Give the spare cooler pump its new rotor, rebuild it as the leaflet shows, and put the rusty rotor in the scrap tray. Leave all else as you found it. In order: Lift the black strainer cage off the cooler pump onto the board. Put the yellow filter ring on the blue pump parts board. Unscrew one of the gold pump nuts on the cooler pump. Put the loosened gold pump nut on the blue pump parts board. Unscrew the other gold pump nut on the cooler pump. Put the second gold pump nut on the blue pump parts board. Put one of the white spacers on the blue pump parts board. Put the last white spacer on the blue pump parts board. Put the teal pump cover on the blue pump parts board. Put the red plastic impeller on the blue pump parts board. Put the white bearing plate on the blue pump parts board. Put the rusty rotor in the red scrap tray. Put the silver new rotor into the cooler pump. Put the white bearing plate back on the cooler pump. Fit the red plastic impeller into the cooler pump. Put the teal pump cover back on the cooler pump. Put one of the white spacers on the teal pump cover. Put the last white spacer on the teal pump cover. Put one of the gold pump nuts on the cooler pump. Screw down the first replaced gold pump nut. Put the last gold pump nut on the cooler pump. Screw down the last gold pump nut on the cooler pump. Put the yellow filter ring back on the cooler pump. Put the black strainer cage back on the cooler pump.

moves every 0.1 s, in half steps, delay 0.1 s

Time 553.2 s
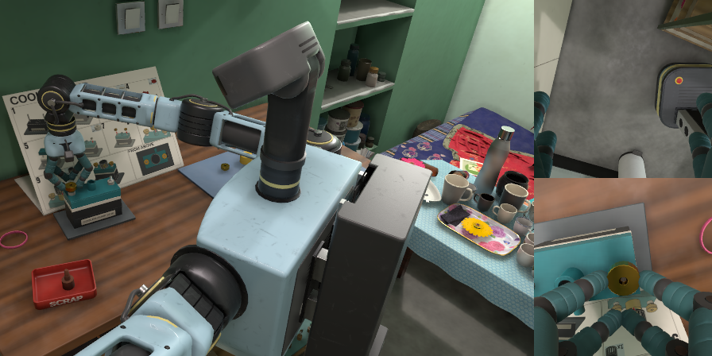C533 R402674492501600501411501454021t519482631i519519631m481505631r481493630e479626490 L401648327500600500544500590112t519566631i519434631m481434631r481566631e470593291

Rt500506498i499491497m500491496r500509496
Rt500507498i499490497m500489495r500511496
Rt500508497i499488496m500488494r500512495
Rt500509497i499487495m500486493r500514494
Rt500510496i499485494m500485492r500515492
Ri499485494
Rt500508497i499488496m500488494r500512494
Rt500502499i500496499m500496498r500504498
Rt500499500i500501500m500501500r500499500
Rt500497500i500503500m500503500r500497500
Rt500495500i500505500m500505500r500495500
Rt500488500i500512500m500519500r500483500
Rt500492500i500509500
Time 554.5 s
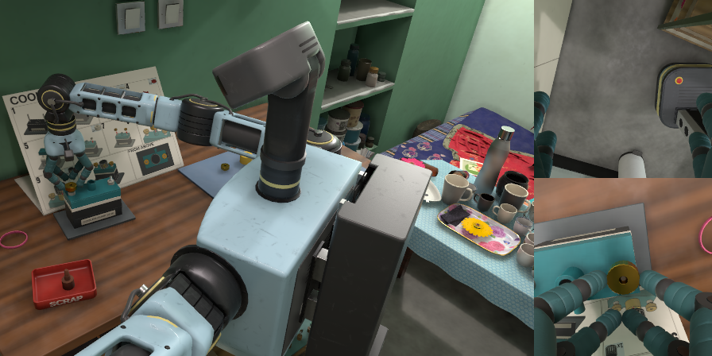C533 R402673492501600501411501454026t519479631i519521631m481507631r481490631e479625490 L401648327500600500544500590112t519566631i519434631m481434631r481566631e470593291

Rt500498500i500503500m500515500r500487500
Ri500498500
hold
R502498501500496500500
R500500500500480500500
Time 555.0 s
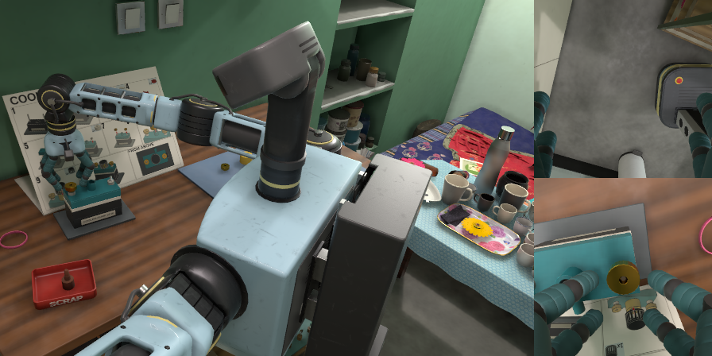C533 R402673492501600501411501454037t519474631i519527631m481525631r481475631e479625490 L401648327500600500544500590112t519566631i519434631m481434631r481566631e470593291

R497500497500458500500
R494500492500428500500
R492500487500404500500
R495500485500390500500
R495500483500386500500
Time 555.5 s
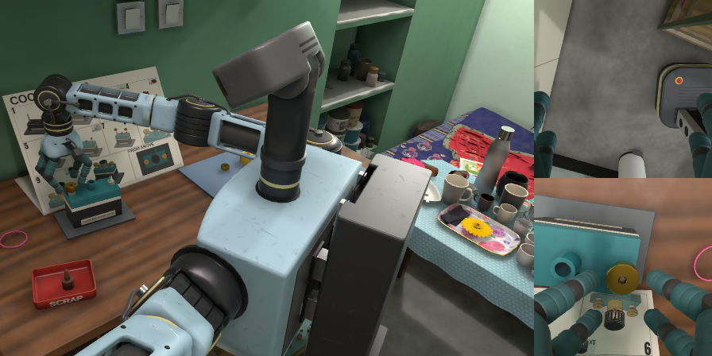C533 R401673490501600501436501424036t519474631i519526631m481526631r481474631e477624487 L401648327500600500544500590112t519566631i519434631m481434631r481566631e470593291

R498500482500384500500
R502500482500384500500
R506500483500384500500
R509500482500384500500
R512500485501384498500
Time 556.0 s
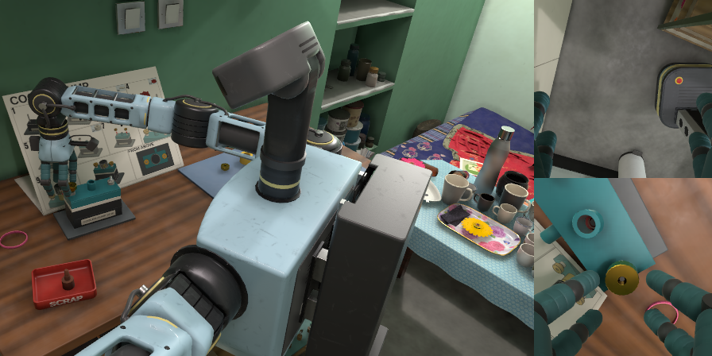C533 R400674487500600501519501402036t519474631i519526631m481526631r481474631e476624485 L401648327500600500544500590112t519566631i519434631m481434631r481566631e470593291

R516500484501384498500e504510512
R517500487498384499500e509514516
R519500490498384499500
R521500495498384499500
R522500497500384500500
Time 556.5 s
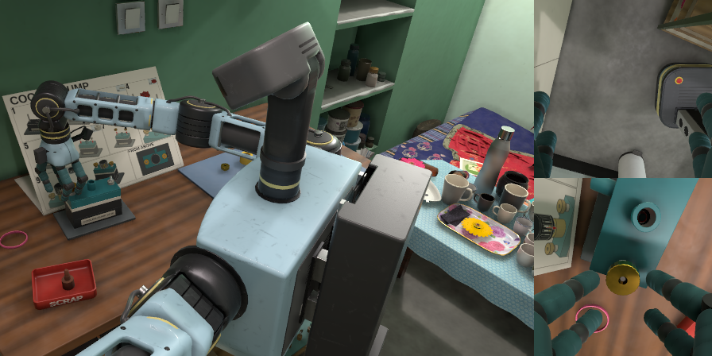C533 R402674484500600501589501454036t519474631i519526631m481526631r481474631e478626489 L401648327500600500544500590112t519566631i519434631m481434631r481566631e470593291

R523500500500384500500
R522500504501384498500
R523500506501384498500
R520500509499386497500
R518498510498404499500
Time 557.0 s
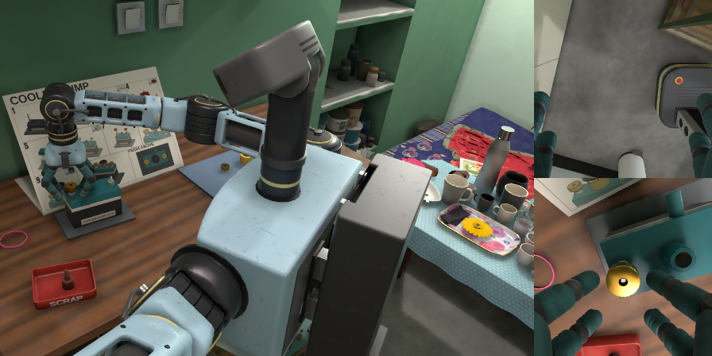C533 R406674483500600501591500542036t519474631i519526631m481526631r481474631e482627495 L401648327500600500544500590112t519566631i519434631m481434631r481566631e470593291

R512498508498426499500
R508500507500456500500
hold
hold
hold
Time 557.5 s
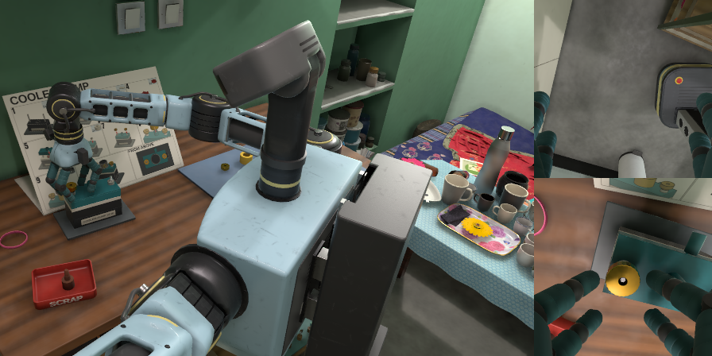C533 R408674485500600500559500581036t519474631i519526631m481526631r481474631e484626497 L401648327500600500544500590112t519566631i519434631m481434631r481566631e470593291

hold
hold
hold
R503496499
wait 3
Rt500504500i500495500m500495500r500505500
hold
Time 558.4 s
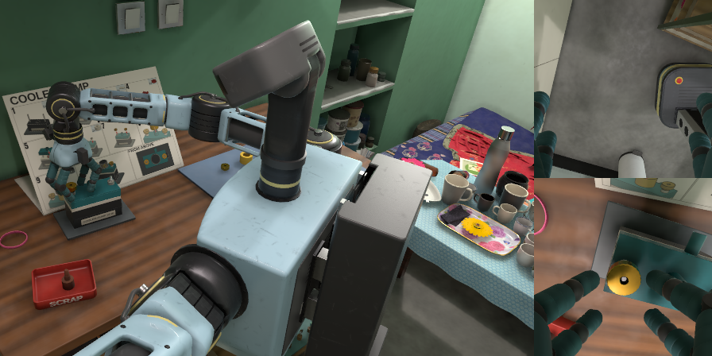C533 R408674485500600501558500581036t519474631i519526631m481526631r481474631e483626497 L401648327500600500544500590112t519566631i519434631m481434631r481566631e470593291

Rt500504500m500495500
Rt500504500i500495500m500495500r500504500
Rt500504500i500496500m500495500r500504500
Rt500504500i500496500m500495500r500504500
Rt500504500i500501500m500495500r500504500
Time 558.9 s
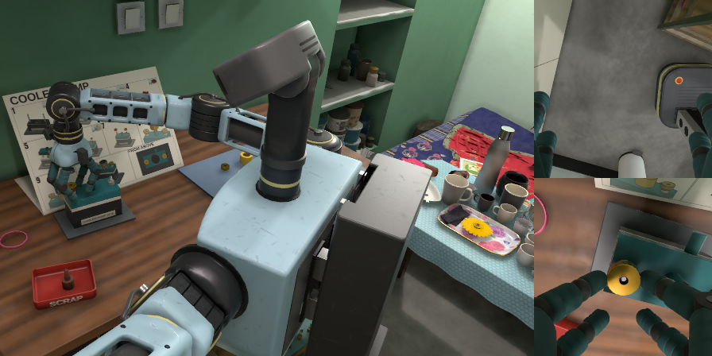C533 R408674485500600501558500581023t519481631i519520631m481518631r481481631e483626497 L401648327500600500544500590112t519566631i519434631m481434631r481566631e470593291

Rt500499500m500495500r500504500
Rt500499500m500495500r500504500
R502500501500510500500m500495500r500504500
R501500498500522500500m500495500r500504500
R499500496500536500500m500495500r500504500
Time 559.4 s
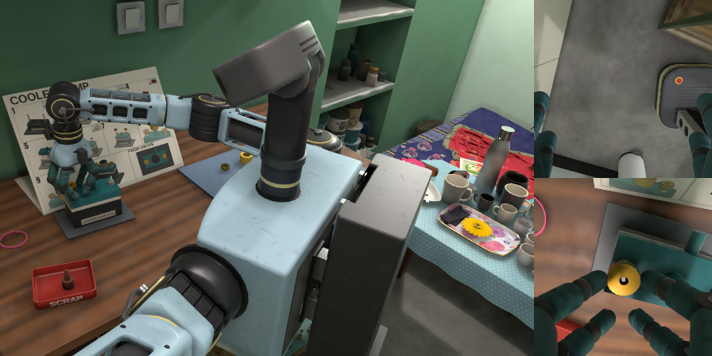C533 R408674485500600501561500579025t519481631i519521631m481511631r481486631e483626497 L401648327500600500544500590112t519566631i519434631m481434631r481566631e470593291

R498498495499548502500m500495500r500504500
R496498494499556502500m500495500r500499500
R495500496499558502500t500504499i500494498m500495498r500504498
R495500496500558500500t500508497i500487496m500491494r500510495
R495498496500558500500t500511496i500483494m500487492r500515493
